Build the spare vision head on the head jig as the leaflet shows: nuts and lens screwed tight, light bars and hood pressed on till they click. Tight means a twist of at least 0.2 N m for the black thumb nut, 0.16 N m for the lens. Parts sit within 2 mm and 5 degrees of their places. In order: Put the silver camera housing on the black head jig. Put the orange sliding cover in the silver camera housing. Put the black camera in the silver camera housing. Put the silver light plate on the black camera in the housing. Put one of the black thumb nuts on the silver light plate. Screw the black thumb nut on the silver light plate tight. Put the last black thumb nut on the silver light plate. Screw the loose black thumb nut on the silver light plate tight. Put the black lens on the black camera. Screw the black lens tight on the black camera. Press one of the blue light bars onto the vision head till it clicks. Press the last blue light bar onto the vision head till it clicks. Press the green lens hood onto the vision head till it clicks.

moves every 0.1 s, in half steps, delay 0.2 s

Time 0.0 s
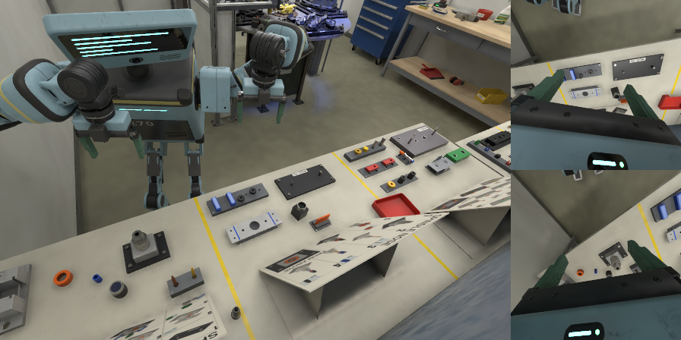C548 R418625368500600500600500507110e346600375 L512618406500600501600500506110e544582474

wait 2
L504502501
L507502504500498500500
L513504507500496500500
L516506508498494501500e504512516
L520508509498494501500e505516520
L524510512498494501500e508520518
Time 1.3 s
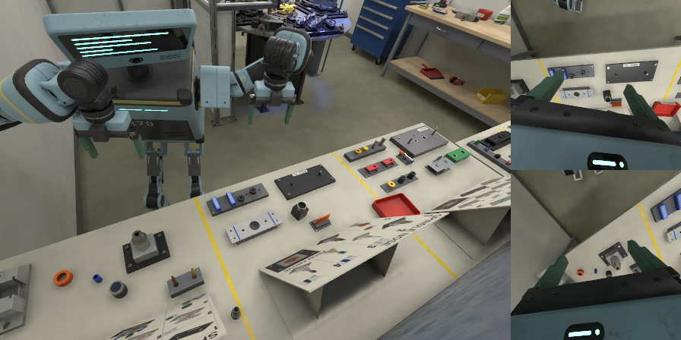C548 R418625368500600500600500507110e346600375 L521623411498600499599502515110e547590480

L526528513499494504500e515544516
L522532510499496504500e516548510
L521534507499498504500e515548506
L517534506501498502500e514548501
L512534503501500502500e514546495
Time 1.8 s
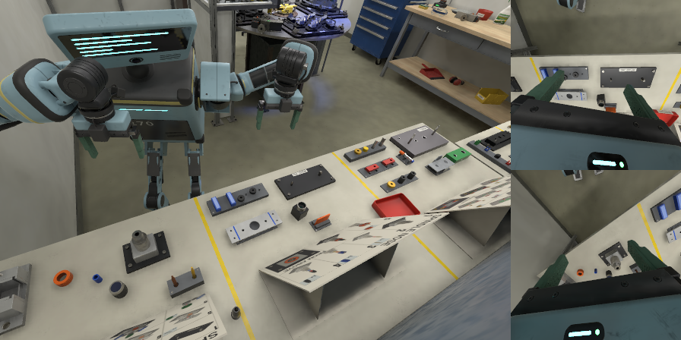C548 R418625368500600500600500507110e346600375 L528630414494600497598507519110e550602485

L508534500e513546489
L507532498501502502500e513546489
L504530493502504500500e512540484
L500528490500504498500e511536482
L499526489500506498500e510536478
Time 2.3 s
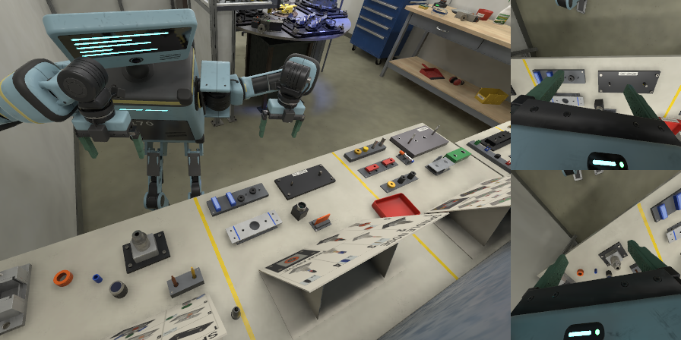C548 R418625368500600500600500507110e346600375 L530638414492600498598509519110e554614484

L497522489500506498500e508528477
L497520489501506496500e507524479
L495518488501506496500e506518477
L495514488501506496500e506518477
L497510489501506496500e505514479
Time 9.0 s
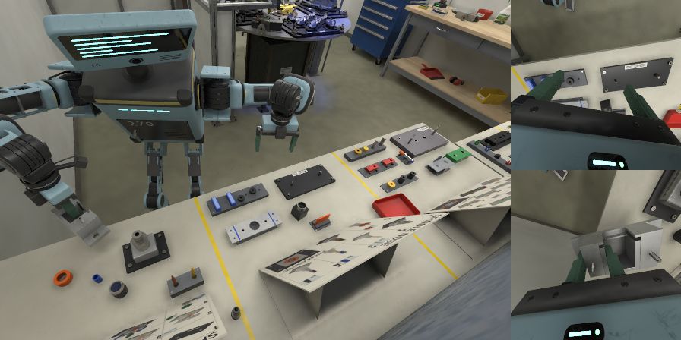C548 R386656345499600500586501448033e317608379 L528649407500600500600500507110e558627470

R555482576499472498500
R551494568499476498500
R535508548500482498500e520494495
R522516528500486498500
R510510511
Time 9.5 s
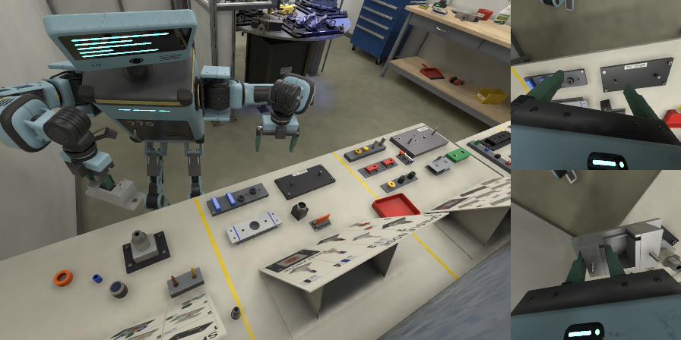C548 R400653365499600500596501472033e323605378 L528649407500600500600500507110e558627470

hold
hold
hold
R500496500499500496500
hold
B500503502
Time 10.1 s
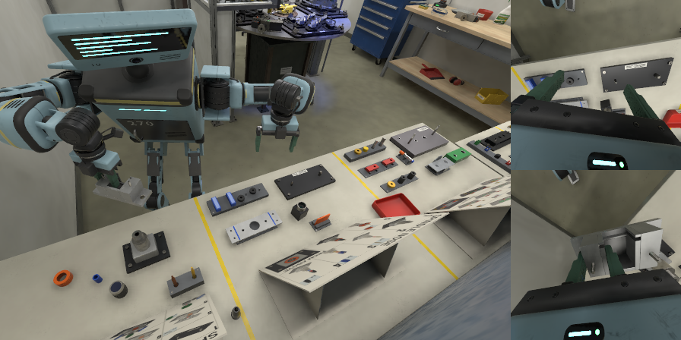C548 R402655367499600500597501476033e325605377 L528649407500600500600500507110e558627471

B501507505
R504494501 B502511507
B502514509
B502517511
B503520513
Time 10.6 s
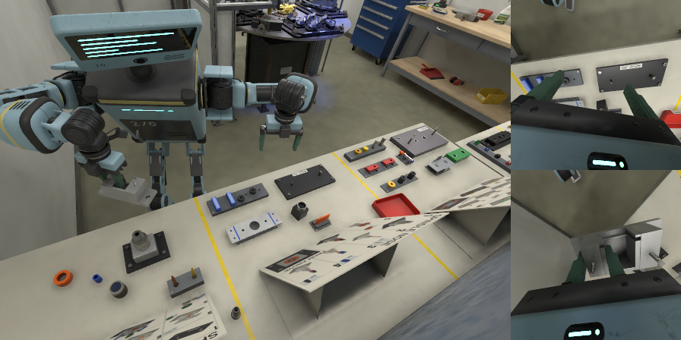C548 R407655367500600500597500477033e329605376 L533648409500600500600500508110e561627472

B503524515
B503527516
B503529518
B504531520
B504533521
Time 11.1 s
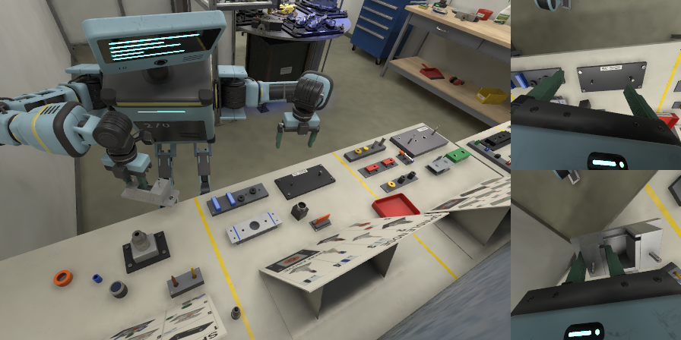C548 R425655366500600500598500483033e345605371 L548649415500600500599500513110e572627479

B504534522
B504536523
B505538524
B505539525
B505539525
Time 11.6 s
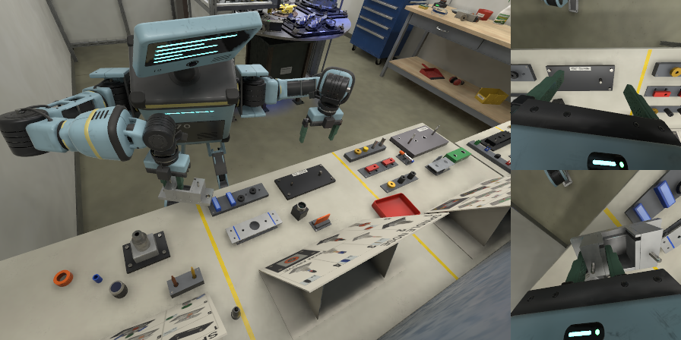C548 R453655367500600500600500491033e372605365 L572648426500600500598500522110e590627491

B504539525
B504539525
B505539525
B505538524
B504536523
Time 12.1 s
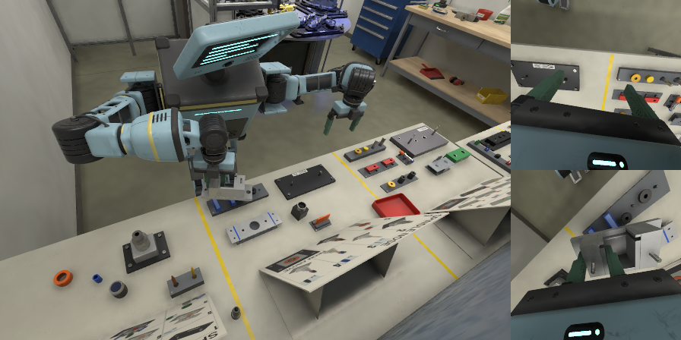C548 R485655371500600500600500500033e404605361 L597648440500600500595500531110e609627508

B504535522
B504533522
B504532521
B504530519
B504527517
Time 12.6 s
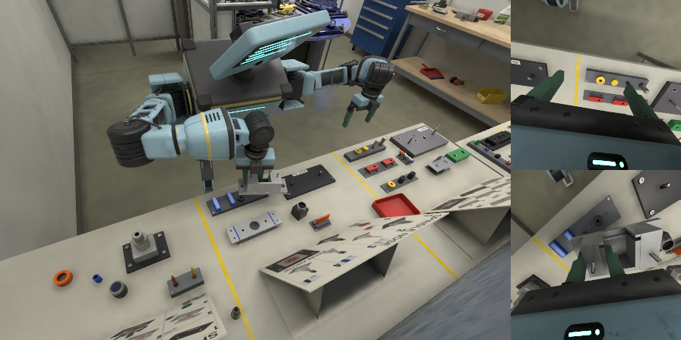C548 R513655377500600500600500509033e434605360 L619649456500600500592500539110e625627524

B503524515
B502521513
B502518512
B502514510
B502511507
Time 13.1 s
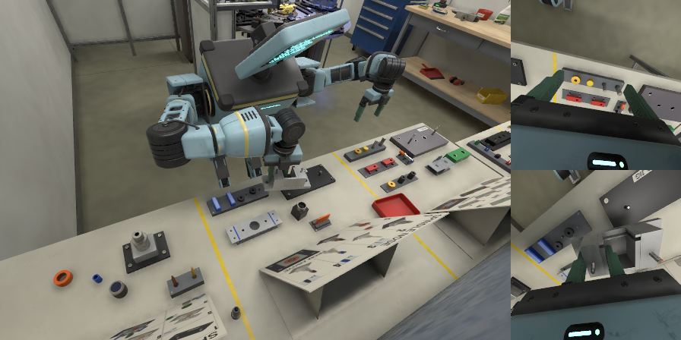C548 R532655382500600500599500515033e456605362 L633649467500600500590500544110e636627537

B501508505
B501505503
hold
hold
hold
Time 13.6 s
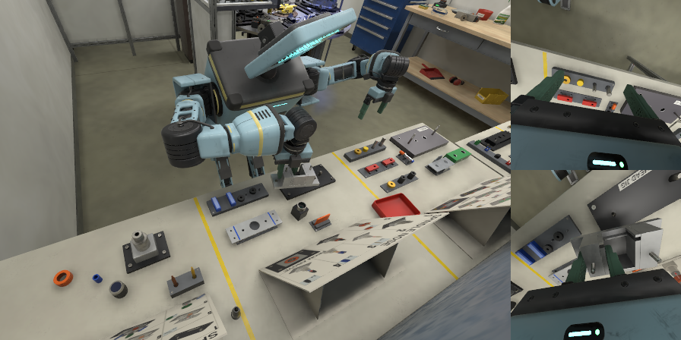C548 R539655384500600500599500517033e464605362 L638649472500600500589500546110e640627542

hold
hold
R523496522500490498500
R549498543500482498500
R567502560499476498500
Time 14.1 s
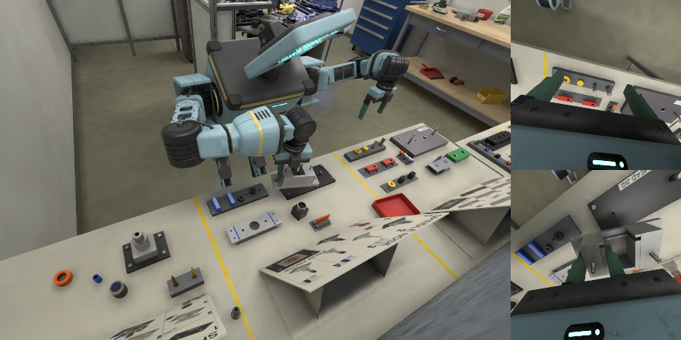C548 R539655384500600500598500518033e464605362 L638649472500600500589500546110e640627542

R572508565499472498500
R560524556500472498500
R544538540501478496500e554516516
R524538520501486496500e525514506
R508526508
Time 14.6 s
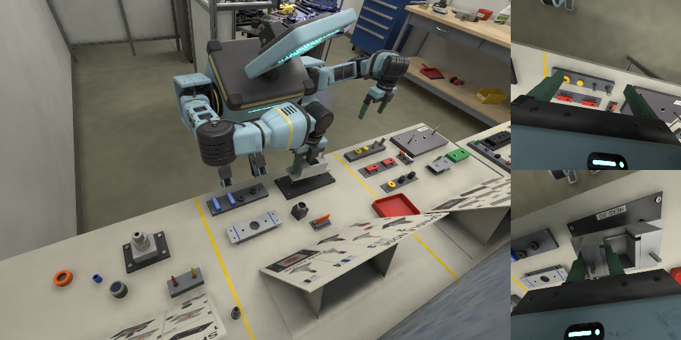C548 R555660400500600500592500540033e484607366 L638649472500600500589500546110e640627542

R500512500500498498500
hold
hold
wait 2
R498506501
R495518503503498497500
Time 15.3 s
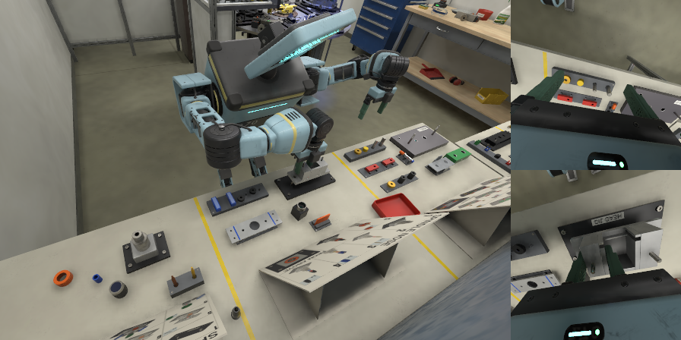C548 R557666401500600500590500544033e487610367 L638649472500600500589500546110e640627542

R496518501
R498510500
R500508500
R500508502
hold
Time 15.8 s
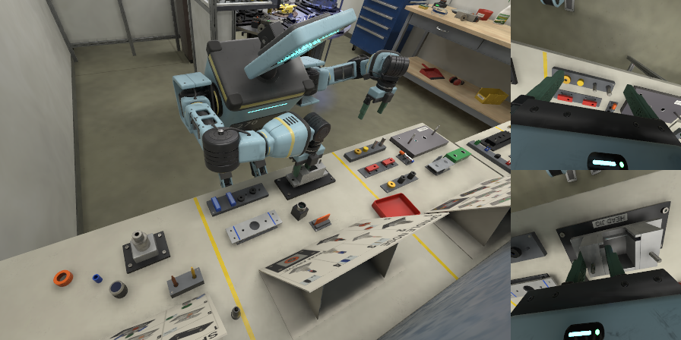C548 R557670401501600501589499545033e487612366 L638649472500600500589500546110e640627542

hold
hold
R500506500
R500516500
R500518500
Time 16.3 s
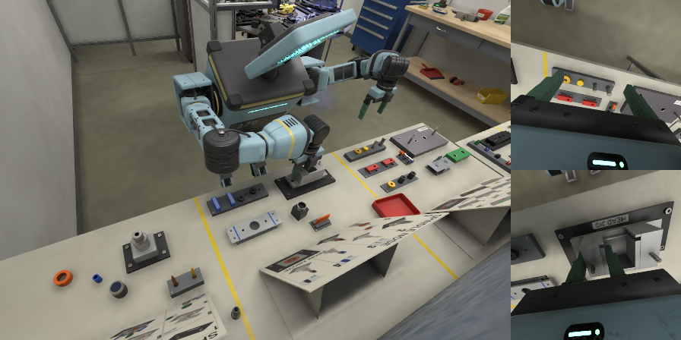C548 R556672401501600501589499545033e487613366 L638649472500600500589500546110e640627542

R500510500
R500504500
hold
hold
R500504500500500500514
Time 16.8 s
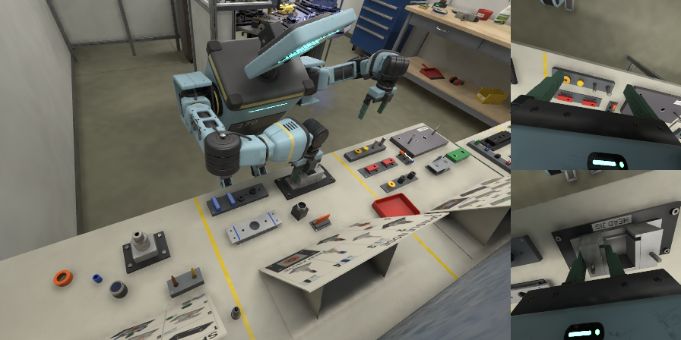C548 R557675401500600501589499545033e487615366 L638649472500600500589500546110e640627542

R500502500500500500512
hold
hold
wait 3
R500468500
R500436498500504500500
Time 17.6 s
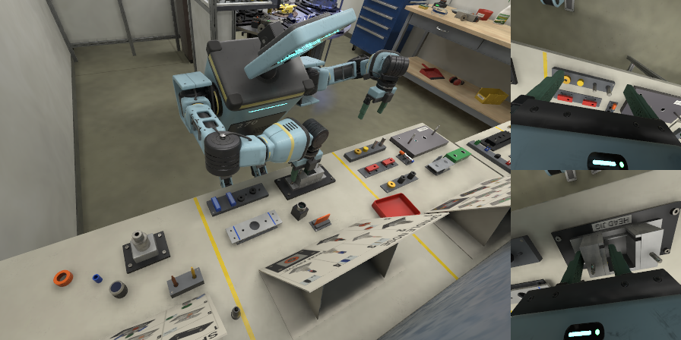C548 R557676401500600501589499545045e487615366 L638649472500600500589500546110e640627542

R505428487500522500500
R512440470500544500500
R520460445500562500500e493472504
R525480426500572500500e497482503
R529494417500576502500e505490505
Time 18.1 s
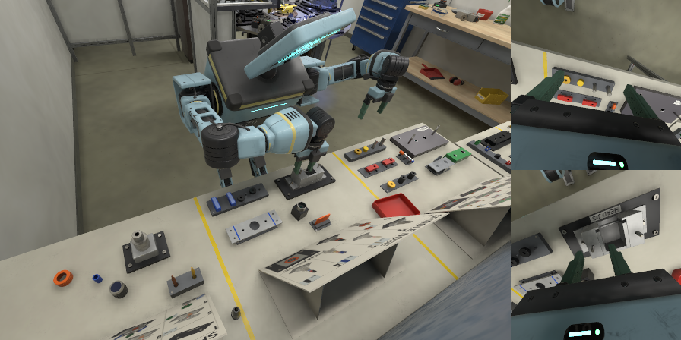C548 R558662398501600500595499530045e486609367 L638648472500600500589500546110e640627542

R532500415500578502485
R531506417498578500500
R529510419498576500500
R526516422500572500500
R523520432500566500500
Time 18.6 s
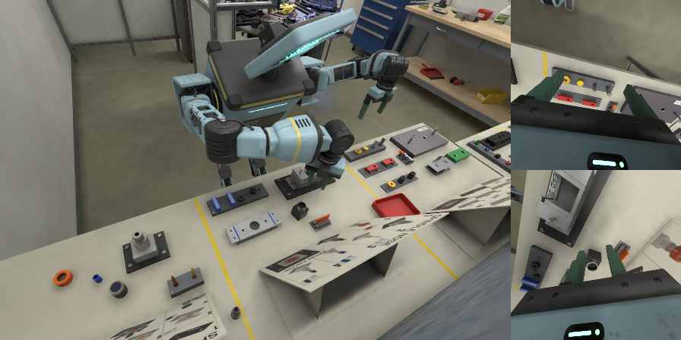C548 R566660377500600500592500460030e488606368 L638649472500600500589500546110e640627542

R520526445498558500500
R516528459498546500500
R511528474498534500500
R505524487498524500500
R503514497500512500500
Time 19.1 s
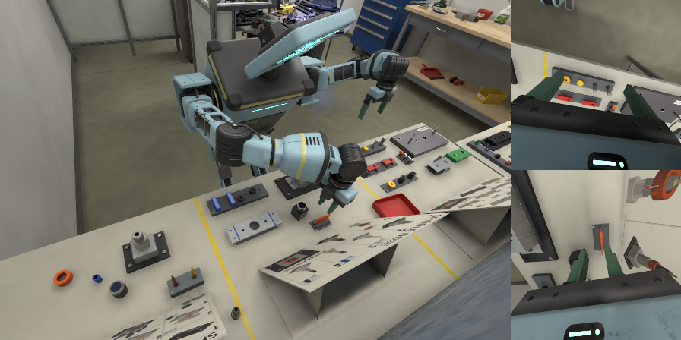C548 R572666360500600500554500416030e495611370 L638649472500600500589500546110e640627542

R500504500500504500500
hold
hold
hold
R500516498
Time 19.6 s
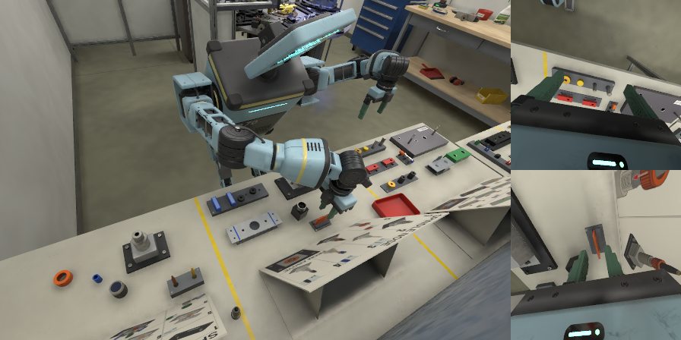C548 R572669358500600500544500410030e495613370 L638649472500600500589500546110e640627542

R501532496
R499540498
R500536498500498500500
R500528500
R500518502
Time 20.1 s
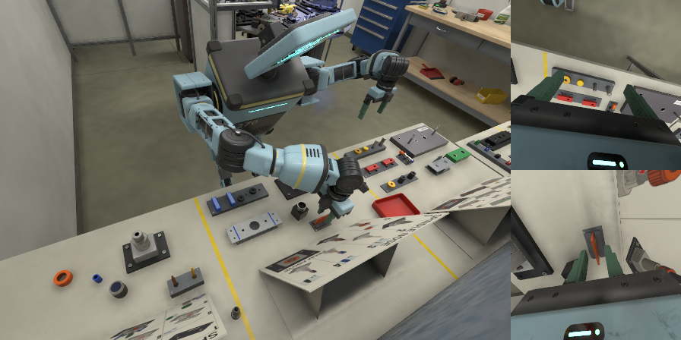C548 R572675357500600500545500410030e495616370 L638649472500600500589500546110e640627542

R500508500
hold
hold
R500500500500500500470
hold
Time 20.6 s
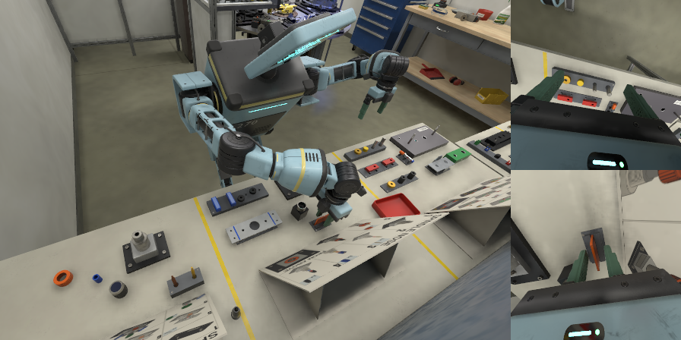C548 R572679357500600500545500411030e496618369 L638649472500600500589500546110e640627542

hold
hold
hold
hold
R500470502
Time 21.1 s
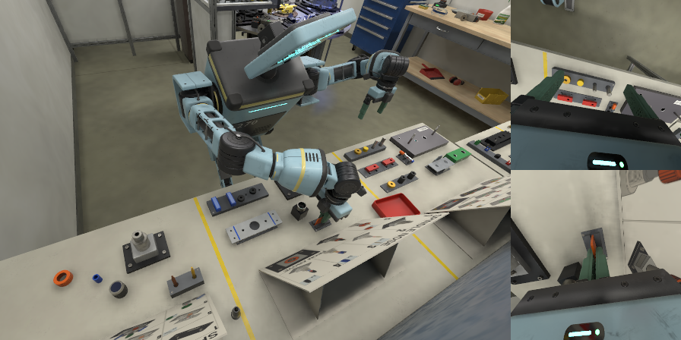C548 R572679357500600500545500411003e496618369 L638649472500600500589500546110e640627542

R499438504
R500414510
R497406520e497444512
R493408537
R490418555
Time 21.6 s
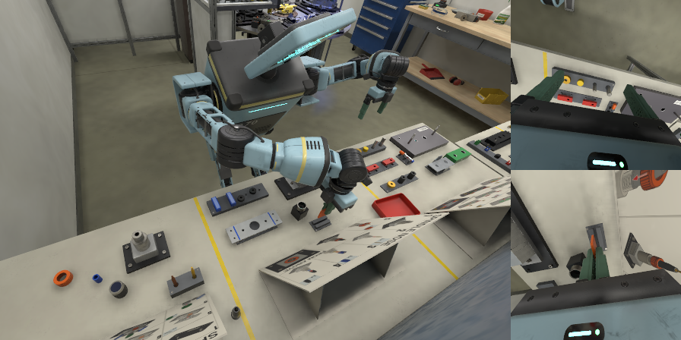C548 R572665359500600500545500411003e495612370 L638649472500600500589500546110e640627542

R488436573
R485454585
R483472593
R482488597
R481500600500500500500
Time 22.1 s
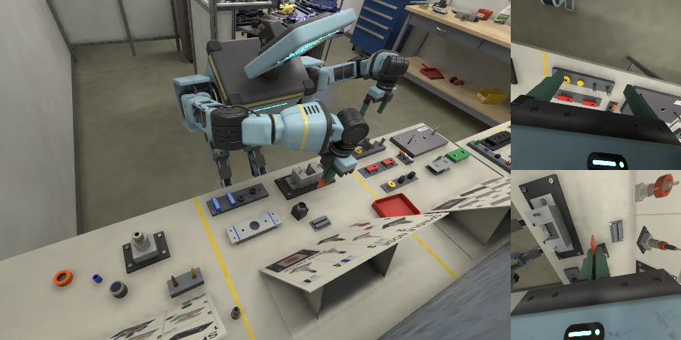C548 R569647377500600500545500411003e492599372 L638649472500600500589500546110e640627542

R483508599e501480511
R484518597
R485532591
R490546564
R494556533
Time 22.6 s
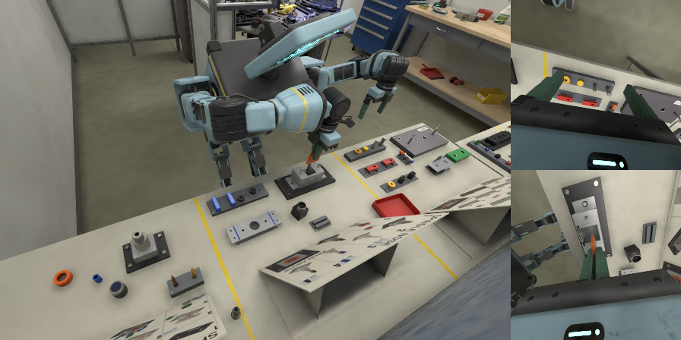C548 R564649404500600499545499411003e491594375 L638649472500600500589500546110e640627542

R497548514
R499530504
R500514500
R500506500
hold
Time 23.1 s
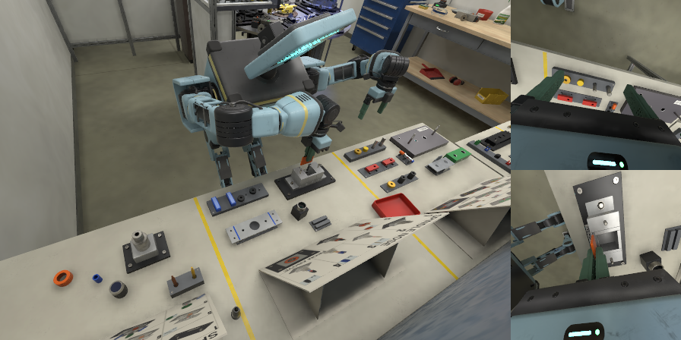C548 R562660411500600500545500411003e494598374 L638649472500600500589500546110e640627542

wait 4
R500506500
R498510500
R498514500
R500512500
R502508499
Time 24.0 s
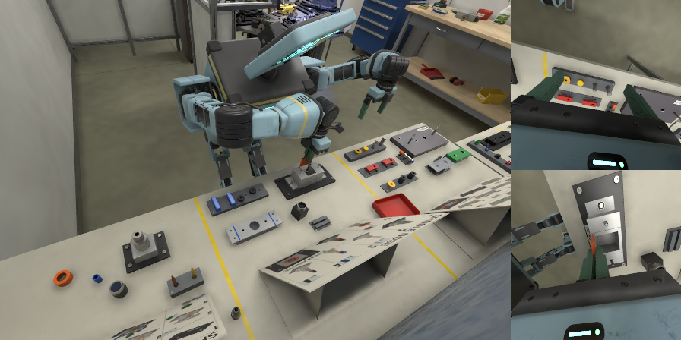C548 R562662411500600500545500411003e494599374 L638649472500600500589500546110e640627542

R503506497
R503506495
R501506494
R500506498
R500508500498500500500
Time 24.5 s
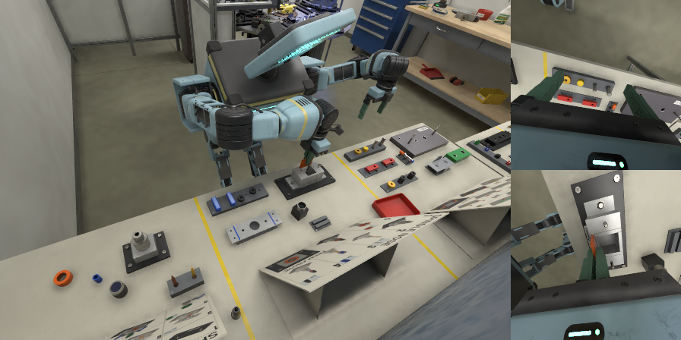C548 R562664410500600500545500411003e494600374 L638649472500600500589500546110e640627542

R500506500
hold
R500500500
hold
R500502500
R500516500
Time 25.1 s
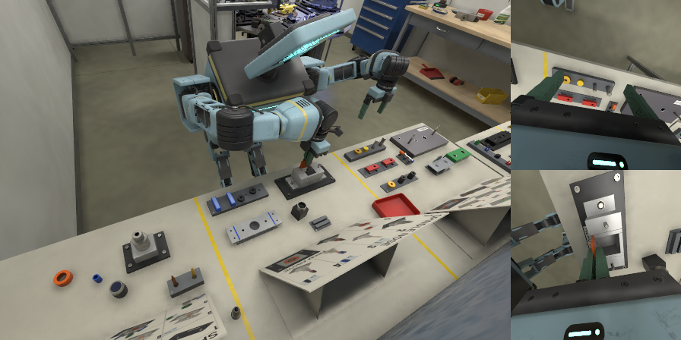C548 R562665410500600500545500411003e495600374 L638649472500600500589500546110e640627542

R500530500
R500532500
R500526500
R500522500e504502501
R500518500e502500500
